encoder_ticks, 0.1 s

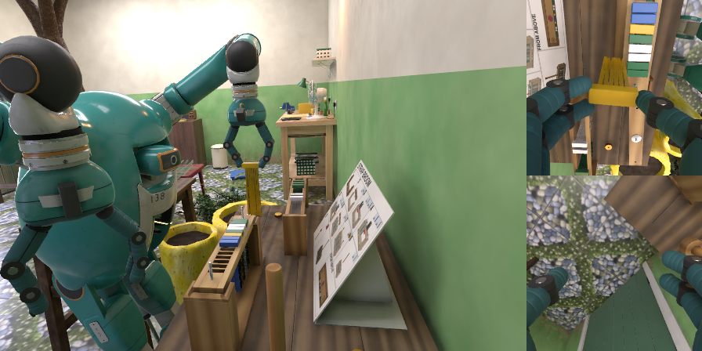R joints 79 122 -64 120 112 -83 -28, 311 -462 293, -1 0 -100, 68 74 0, 84, tips 0 -51 145, 12 50 147, -12 50 147. L joints 133 39 -93 97 -59 79 -98, 403 -27 334, 1 0 -100, -100 -5 -1, 37, tips 0 27 146, 12 -28 147, -12 -26 146. Torso joints 461. Base. Camera 589 -726 504, -21 94 -28, 98 20 -6
2945,3436,1314,3415,3323,1102,1729,84,0,-51,145,12,50,147,-12,50,147,3561,2489,993,3148,1376,2943,936,37,0,27,146,12,-28,147,-12,-26,146,461,0,0,2048

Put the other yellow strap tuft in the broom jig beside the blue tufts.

2946,3438,1316,3416,3324,1101,1729,84,0,-51,145,12,50,146,-12,51,146,3580,2406,1014,3106,1385,2939,985,23,0,16,143,12,-17,144,-12,-19,145,461,0,0,2048
